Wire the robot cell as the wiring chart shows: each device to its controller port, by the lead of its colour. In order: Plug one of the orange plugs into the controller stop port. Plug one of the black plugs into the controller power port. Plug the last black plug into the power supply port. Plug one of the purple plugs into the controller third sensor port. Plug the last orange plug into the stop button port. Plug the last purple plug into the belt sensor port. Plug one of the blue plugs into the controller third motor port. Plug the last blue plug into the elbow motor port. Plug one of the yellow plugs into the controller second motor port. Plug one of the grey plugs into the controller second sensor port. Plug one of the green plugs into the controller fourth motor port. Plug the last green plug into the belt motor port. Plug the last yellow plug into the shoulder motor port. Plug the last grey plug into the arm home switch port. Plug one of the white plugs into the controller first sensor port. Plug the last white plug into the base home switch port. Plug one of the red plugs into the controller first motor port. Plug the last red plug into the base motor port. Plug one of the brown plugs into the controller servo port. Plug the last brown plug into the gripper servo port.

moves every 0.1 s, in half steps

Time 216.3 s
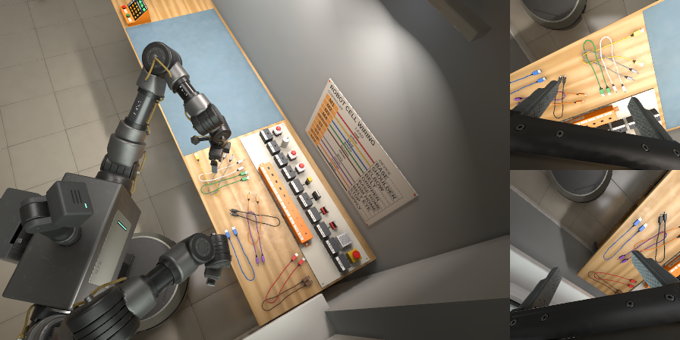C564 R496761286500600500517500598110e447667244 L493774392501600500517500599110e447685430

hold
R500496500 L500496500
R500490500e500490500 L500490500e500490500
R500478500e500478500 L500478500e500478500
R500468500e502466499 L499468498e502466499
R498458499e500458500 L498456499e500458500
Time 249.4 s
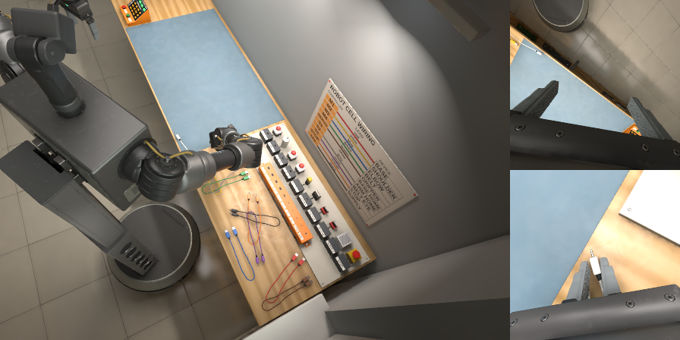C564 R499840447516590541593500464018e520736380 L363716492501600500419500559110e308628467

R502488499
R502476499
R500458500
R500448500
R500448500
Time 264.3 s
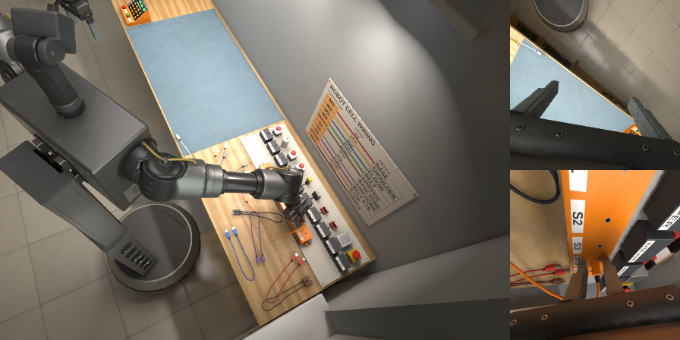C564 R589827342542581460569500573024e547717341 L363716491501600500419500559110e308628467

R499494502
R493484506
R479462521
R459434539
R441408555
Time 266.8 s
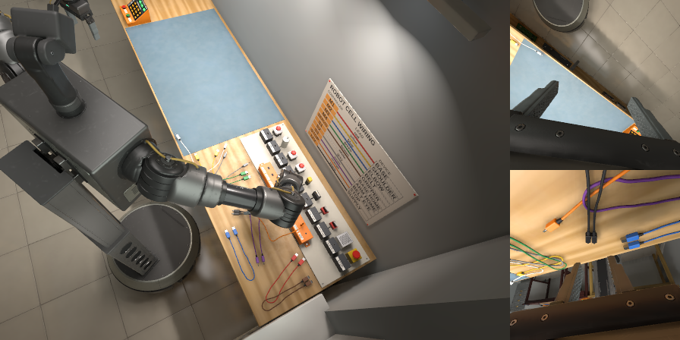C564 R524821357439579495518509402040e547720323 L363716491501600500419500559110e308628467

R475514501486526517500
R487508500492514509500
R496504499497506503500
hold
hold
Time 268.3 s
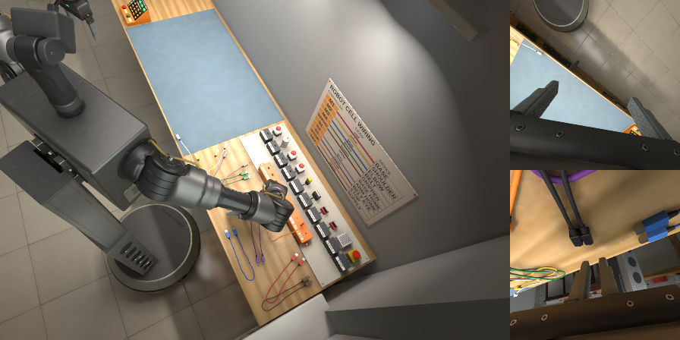C564 R506834356431572499501500400015e541731323 L363716491501600500419500559110e308628467

R499524498
R500524500
R501520502
R500514500500500500519
R500508500
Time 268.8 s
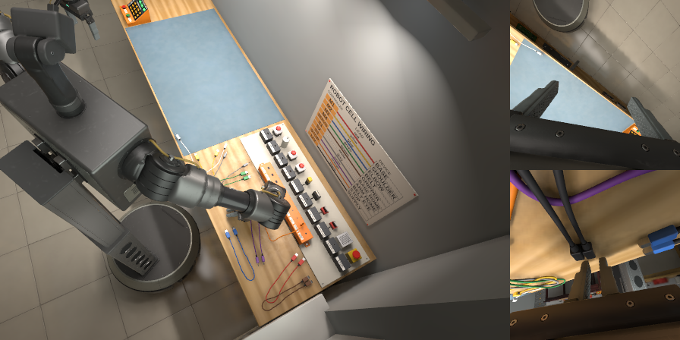C564 R506839356430572499501500400015e539735326 L363716492501600500419500559110e308628467

hold
hold
hold
hold
R502500499500500500484
hold
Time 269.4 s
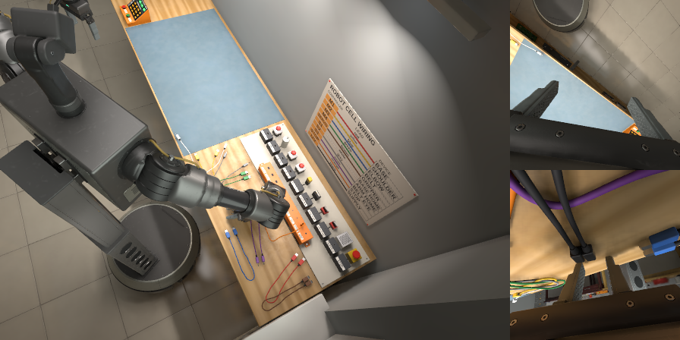C564 R506839356430572499501500400034e539735326 L363716491501600500419500559110e308628467

hold
hold
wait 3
R502500499
R510500499
R527500500
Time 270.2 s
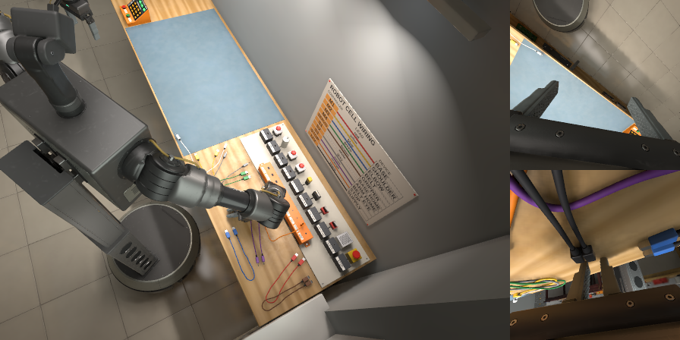C564 R506839356430572499501500400018e539735327 L363716491501600500419500559110e308628467

R542498502
R549500502
R546500499
hold
R506500498
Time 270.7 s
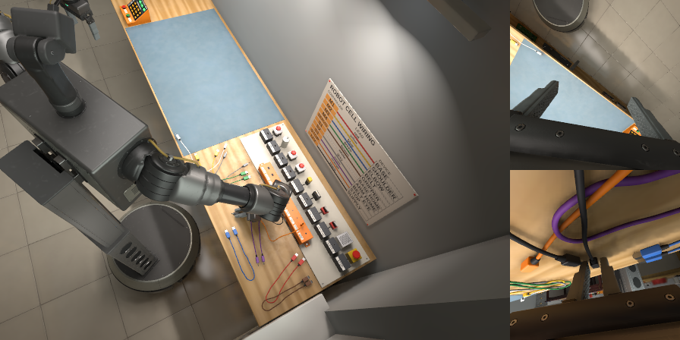C564 R516839356430572499501500400018e539735332 L363716492501600500419500559110e308628467

hold
hold
hold
R500500500500500500482
hold
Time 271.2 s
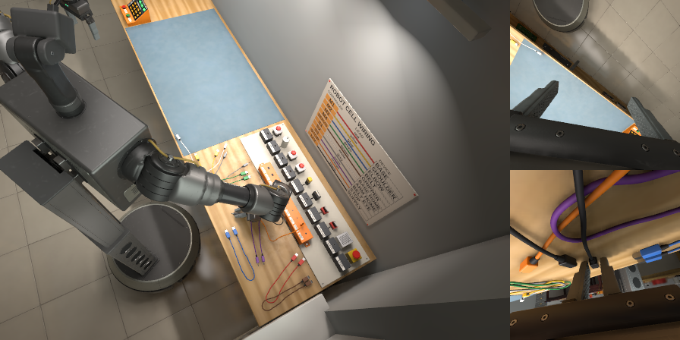C564 R515839356430572499501500400017e539735332 L363716491501600500419500559110e308628467

hold
hold
hold
hold
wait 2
R500486500
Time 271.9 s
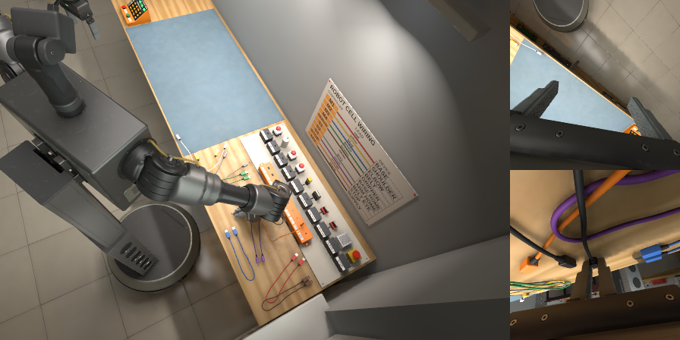C564 R515839356430572499501500400011e539735332 L363716492501600500419500559110e308628467

R500466500
R502434499
R505410496501500498500
R519404488505498490500
R535416477509498481500
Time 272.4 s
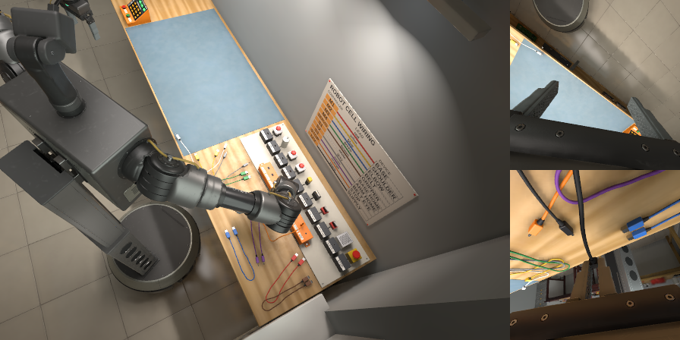C564 R518822355434575500502502400011e545723320 L363716492501600500419500559110e308628467

R560446464514496469500
R584470453518492455500
R609486437524488439500
R629488427526486426500
R642488421526486419500
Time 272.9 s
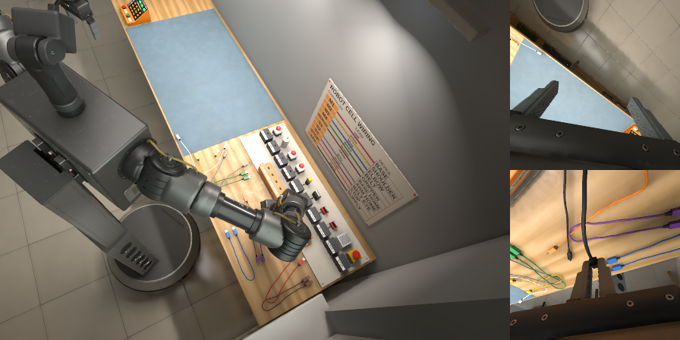C564 R541816342473596511515515402011e546706296 L363716492501600500419500559110e308628467

R645484420523484416500
R639484428521484415500
R633482440519484415500
R628482461515484416500
R625482480512486419500
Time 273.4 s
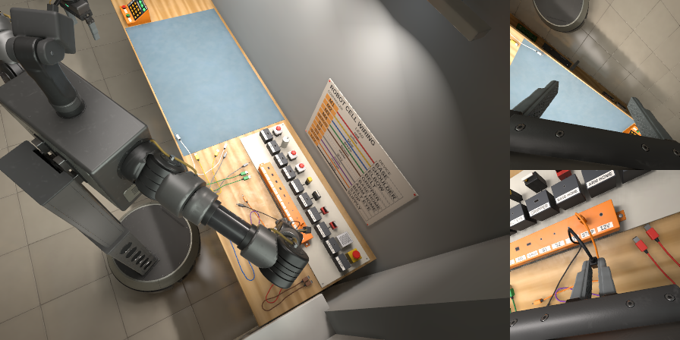C564 R573811328536590527538512408011e539694278 L363716491501600500419500559110e308628467

R618486503509490431500
R606492519507492444500
R579506527503494462500e513550538
R552524522501496475500e511550538
R528540517
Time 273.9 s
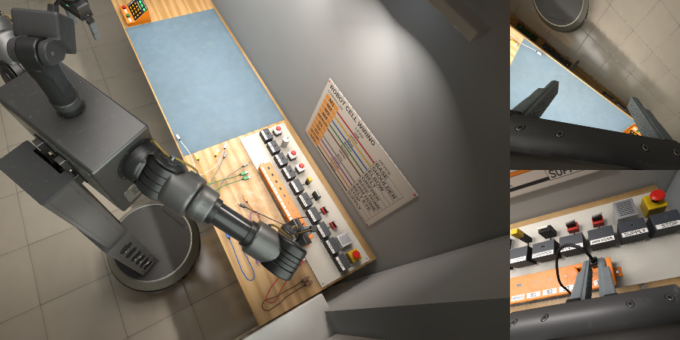C564 R593812331563571532545500411011e541703284 L363716491501600500419500559110e308628467

R508554506
R501548502
R498534501
R499516498
R498506501
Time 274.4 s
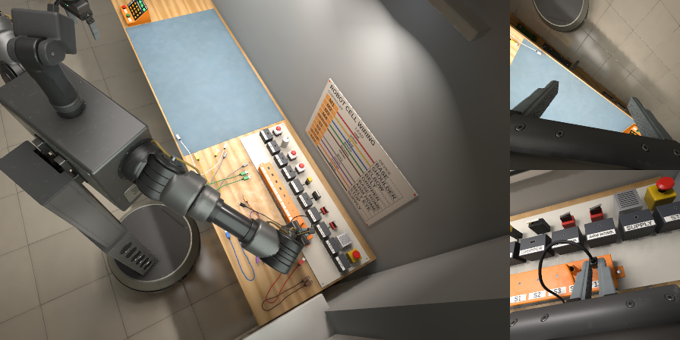C564 R594821332564570532545500411011e541712288 L363716491501600500419500559110e308628467

hold
hold
R500500500
hold
hold
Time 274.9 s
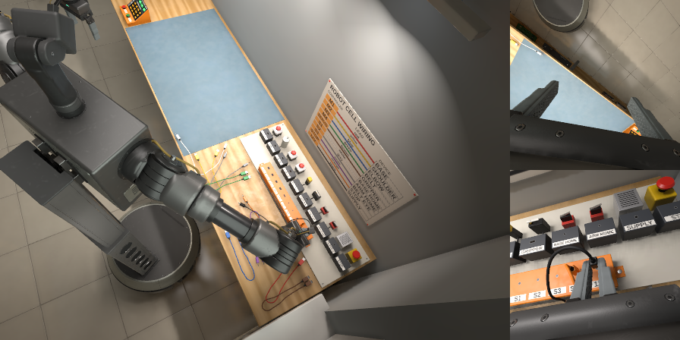C564 R594821332563570532545500411011e541712289 L363716491501600500419500559110e308628467

hold
R500506500501500498500
R500510500
R500516500
R500516500
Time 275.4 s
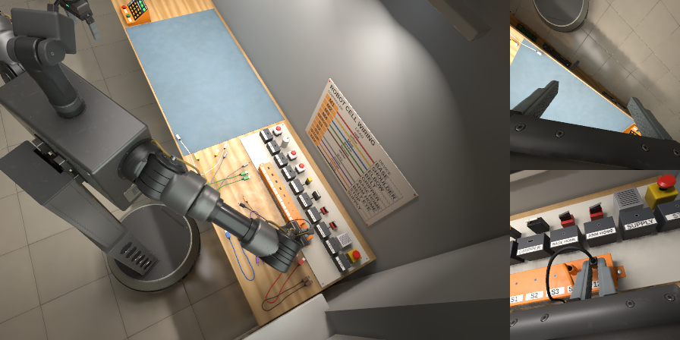C564 R594823332564569533545500411011e540714289 L363716491501600500419500559110e308628467

R500516500
R500514500
R502512499
R502512499
hold
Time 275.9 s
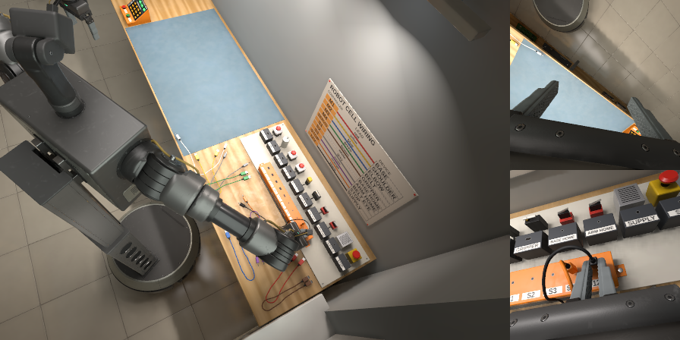C564 R594825332565569533545500411011e540717291 L362716492501600500419500559110e308628467

hold
hold
hold
hold
R502512499
R500516500
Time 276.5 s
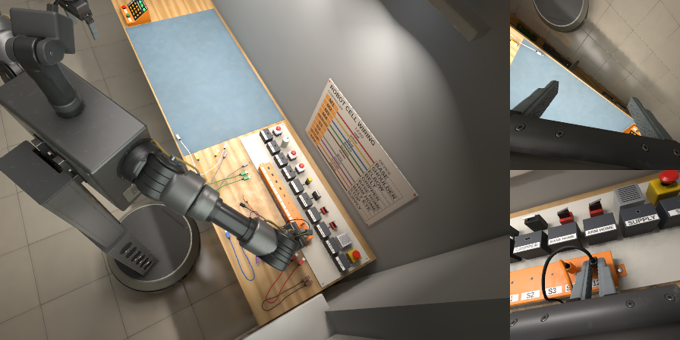C564 R594825332565569533545500411011e540717291 L362716491501600500419500559110e308628467

R500522500
R500528500
R500528500
hold
R500512500
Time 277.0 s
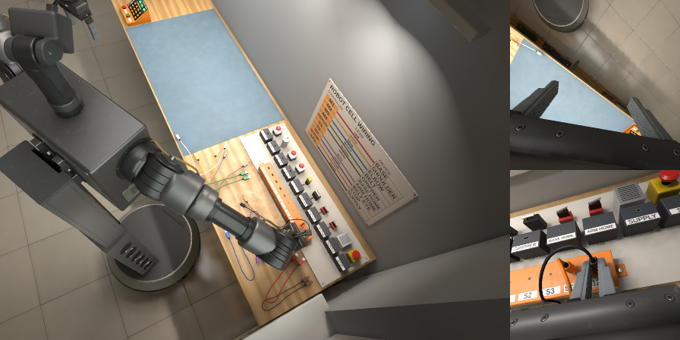C564 R594826332566568533545500411011e539719292 L362717492501600500419501559110e308628467

R500502500
R500500500
R500498500
hold
hold
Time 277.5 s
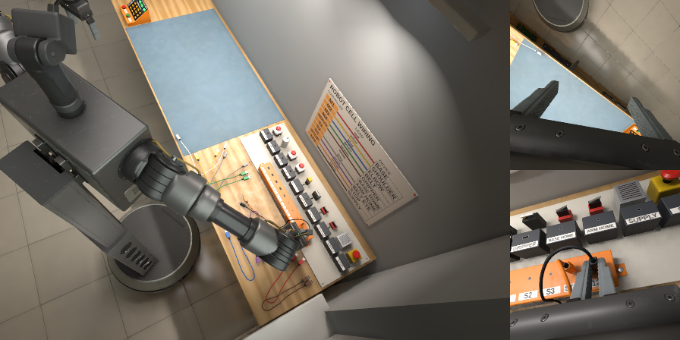C564 R594826332564569533545500411011e540717291 L363716491501600500419500559110e308628467

hold
hold
R499496498500500500513
hold
hold
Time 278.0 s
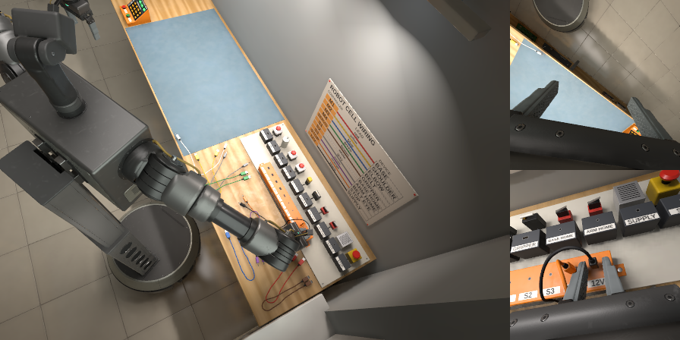C564 R594826332564570532545500411024e540717291 L363716491501600500419500559110e308628467

R498500501
R498500501
R493490498
R483472490
R458446477
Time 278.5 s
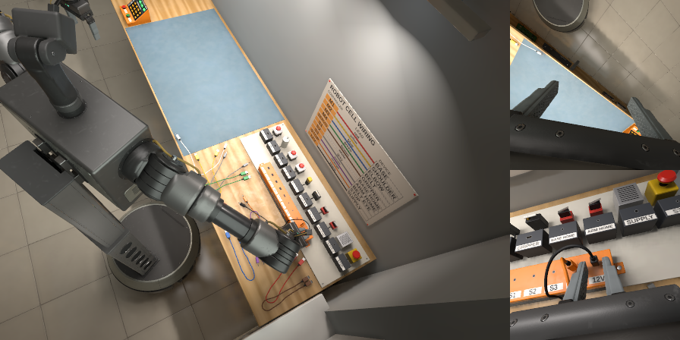C564 R592824331564570532545500411024e540715289 L363716492500600500419500559110e308628467

R434426467502502501516
R422428462506506505500
R426446469510510507500
R441474490517518516500
R451498512524524524500
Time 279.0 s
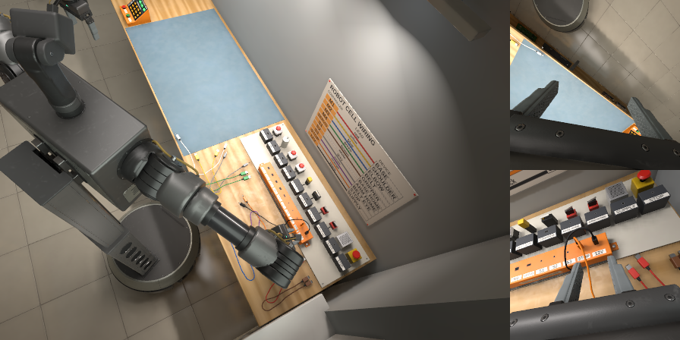C564 R577810324563571532539507408040e538701279 L363716491501600500419500559110e308628467

R454514536529530535500
R446520549530534545500
R431522564528536554500
R419524572524534562500
R410526578519530572500
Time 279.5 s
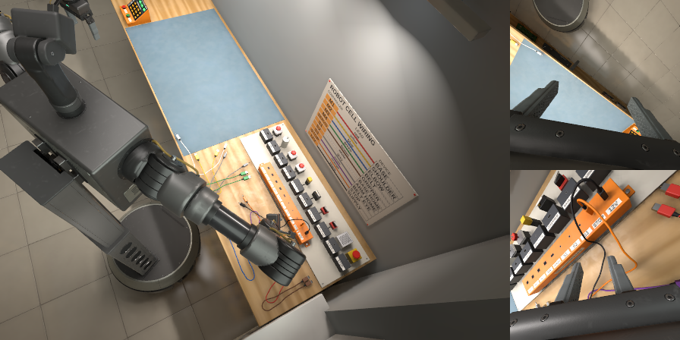C564 R560815338539585536500539408040e539701280 L363716491501600500419500559110e308628467

R408528579515526579500
R405528580511524586500e520522546
R402526579507520594500
R405520576500514600500
R409516568499510602500
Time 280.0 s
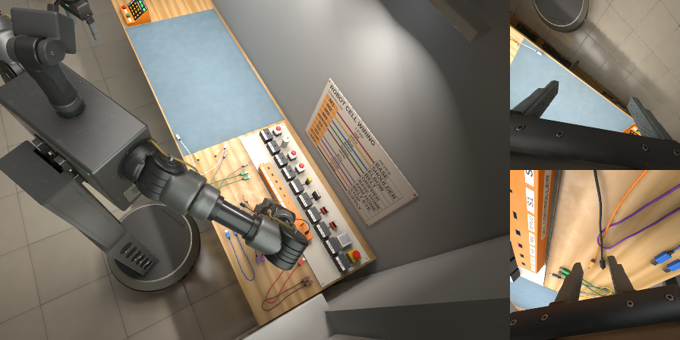C564 R538821357478589539457527414040e543707291 L363716491501600500419500559110e308628467

R423510556496506595500
R440508545496502580500
R461506530498500557500
R475506520500498537500
R488502508
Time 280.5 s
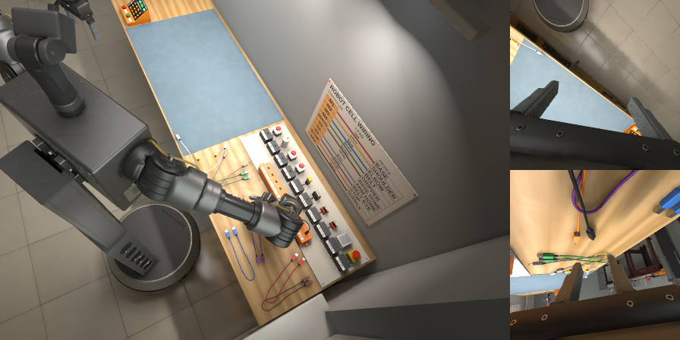C564 R526823365437568538448501414040e544720308 L363716492501600500419500559110e308628467

R495500504500500506500
hold
R500500500500500500500
hold
R497506503493498504481
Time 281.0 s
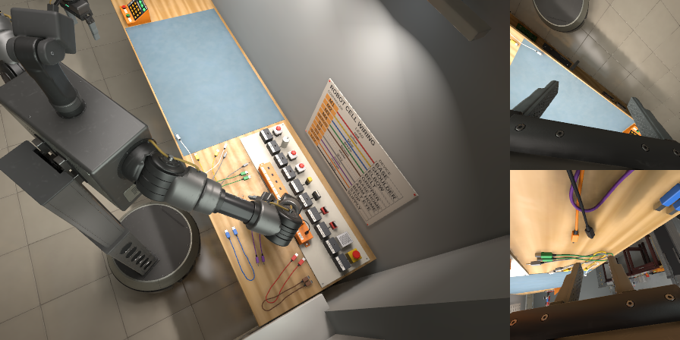C564 R526823365436567538448500414040e544721310 L363716491501600500419500559110e308628467

R488514508481498512500
R476524517466498520500
R465534523454498528500
R466532527452496529500
R475524522461496522500
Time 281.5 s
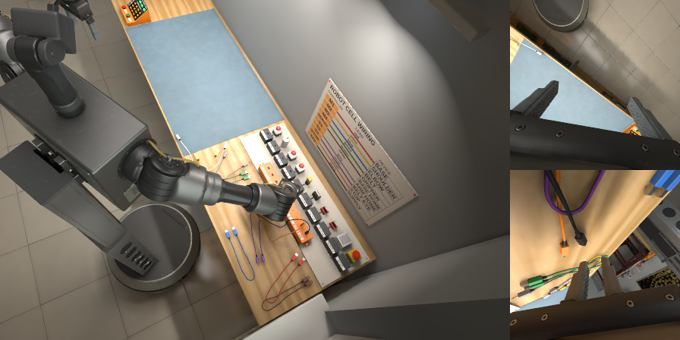C564 R520829369424562517453465419021e542729331 L363716492500600500419500559110e308628467

R486514515474498512500
R493512504
R498514499
R499520498
R500524500
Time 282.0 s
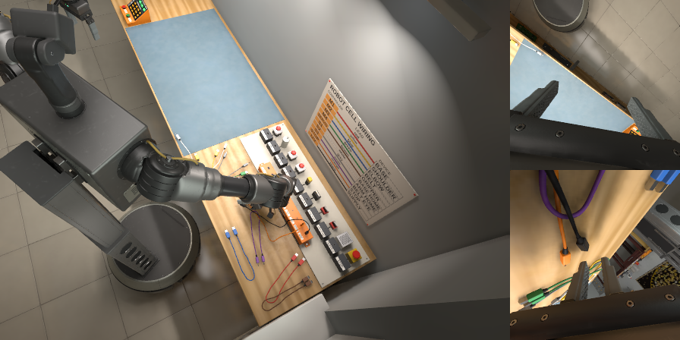C564 R519833371421561512455457422021e538734343 L363716491501600500419500559110e308628467

R501524502
R498522501
R498518499
R499512498
R506506498
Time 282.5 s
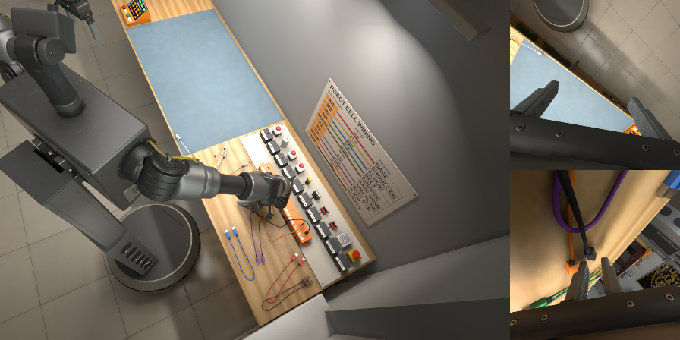C564 R519837371421561512455457421021e535739347 L363716491501600500419500559110e308628467

R512502497
R518502491
R523500487
R525500486
R518500491
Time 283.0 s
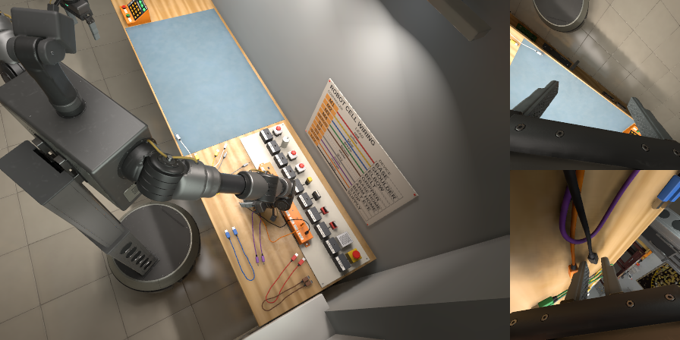C564 R523837368421561512455457421021e533740348 L363716492501600500419500559110e308628467

R503500497
R496500501501500502479
hold
hold
R498500501
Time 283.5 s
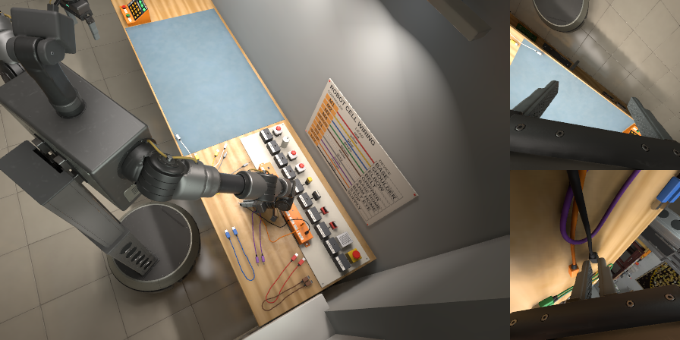C564 R523837368421560512455457421011e533740349 L363716492501600500419500559110e308628467

hold
hold
hold
hold
R500486500
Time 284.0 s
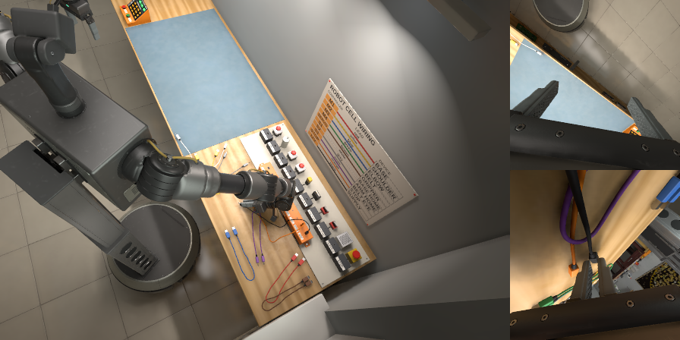C564 R523837368421560512455457421011e533740349 L363716491501600500419500559110e308628467

R500464500
R503428497499500498500
R510402491499498496500
R525400480502496487500
R544416466503494476500e551402404
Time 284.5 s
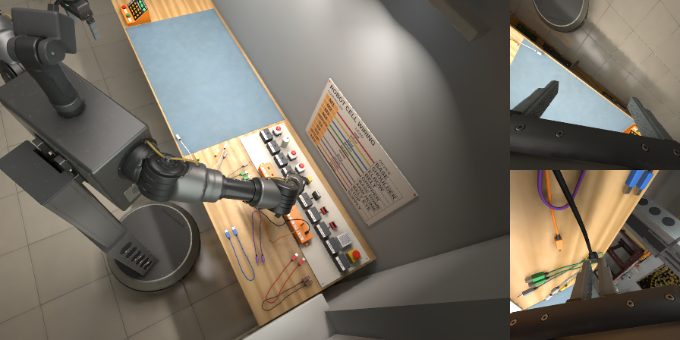C564 R525821367424563512454459421011e545724335 L363716492501600500419500559110e308628467

R568444447503490462500
R593462433503486447500
R617470416504482434500
R631468406502480429500
R641464398499476425500
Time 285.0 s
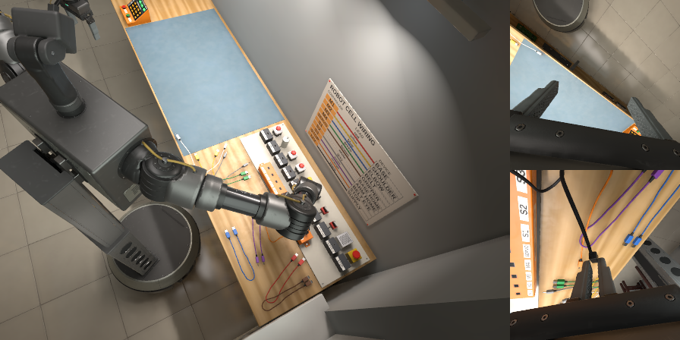C564 R551810348462592506452486413011e550704310 L363716492501600500419500559110e308628467

R641462398497476424500
R644460400492474423500
R643460404488474424500
R644462416484474425500
R652464429482474424500
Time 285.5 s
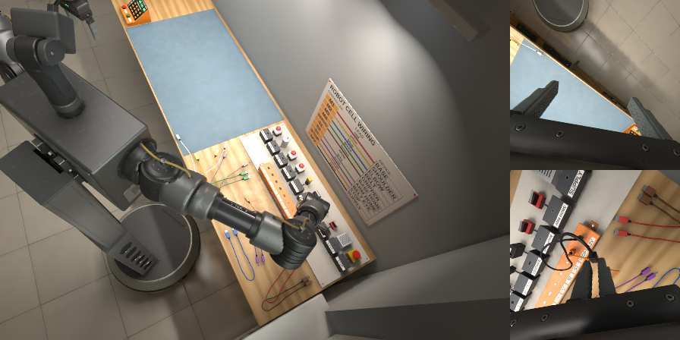C564 R585801326522597497469504405011e545693289 L363716491501600500419500559110e308628467

R659472452481476428500
R663478467480480433500e506510515
R649494488482484445500e517522543
R623512500486488458500e518532555
R583544505490492474500e517548564
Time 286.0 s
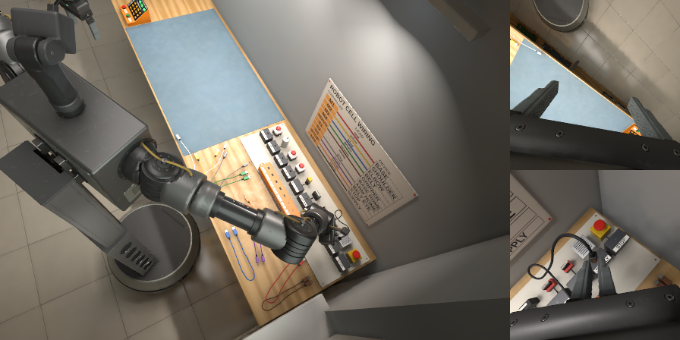C564 R619799320563577490484500401011e546696293 L363716492501600500419500559110e308628467

R549574504496494485500e514562571
R522596504
R507598502
R499580502
R497556503
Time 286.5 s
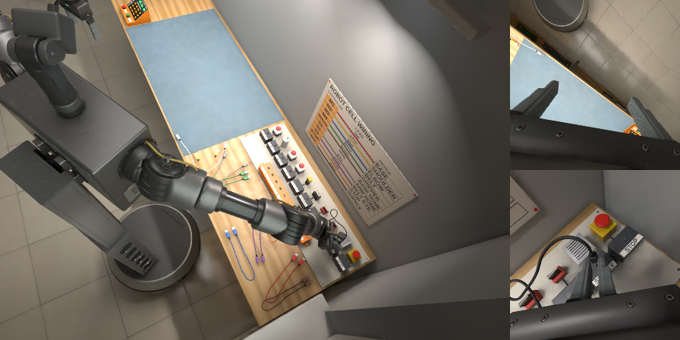C564 R624818320567574491486500401011e548712308 L363716491501600500419500559110e308628467

R497530503
hold
hold
hold
hold
R501506502
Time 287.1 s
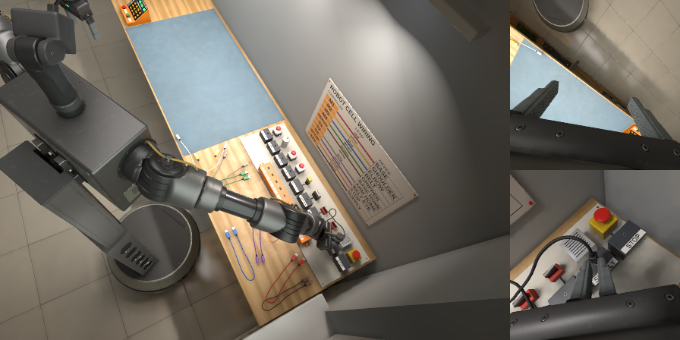C564 R623821321567574491486500401011e547715310 L363716491501600500419500559110e308628467

R501512502500502500500
R501516502
R498516501
R500514500
R500514500
